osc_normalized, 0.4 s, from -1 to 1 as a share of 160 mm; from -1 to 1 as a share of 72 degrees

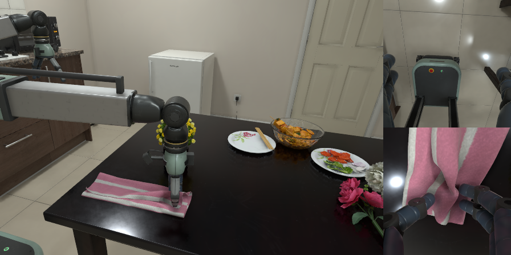R 199 -826 20, 0 0 -100, 95 32 0, 30, tips 0 -24 146, 12 23 146, -12 23 147. L 585 -81 191, 0 0 -100, 0 -100 0, 126, tips 0 75 145, 12 -74 147, -12 -74 147. Camera -311 -1002 469, 88 24 -41, 28 -96 4

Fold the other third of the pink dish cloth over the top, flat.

[-0.005, -0.001, -0.003, 0.000, 0.000, 0.000, 0.34, 0.000, -0.032, -0.002, 0.000, 0.030, -0.004, 0.000, 0.046, -0.003, 0.000, 0.000, 0.000, 0.000, 0.000, 0.000, -1.00, 0.000, 0.000, 0.000, 0.000, 0.000, 0.000, 0.000, 0.000, 0.000]
